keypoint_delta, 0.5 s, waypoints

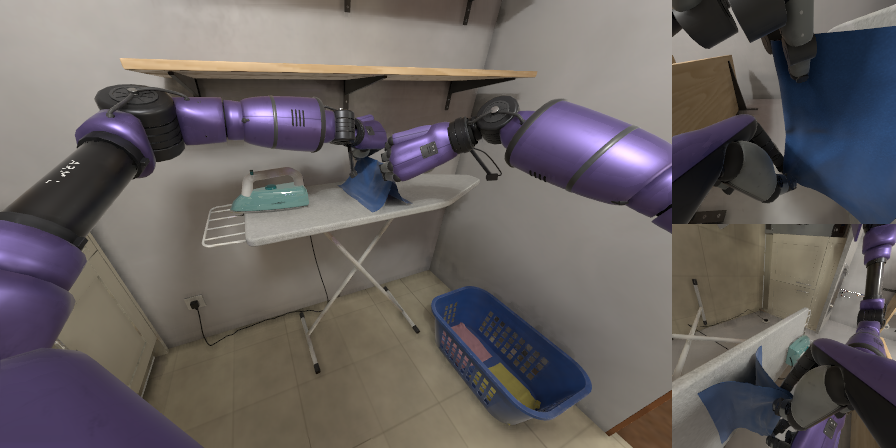R 192 246 784, -22 42 88, -91 24 -34, 0, tips 27 69 215, 29 94 218, 12 79 110, -18 75 98, -39 73 89. L 112 242 1004, -17 55 82, -91 24 -35, 0, tips 26 -67 218, 29 -91 220, 11 -79 110, -18 -75 98, -39 -73 89. Camera 1257, 0 51 86, 100 1 0

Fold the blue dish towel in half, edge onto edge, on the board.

R532447512516491506518498507t502522492i504476490m500500500r500501499l501500500 L531449512523494510521488509t503467488i506533487m500500500r500500500l501500500
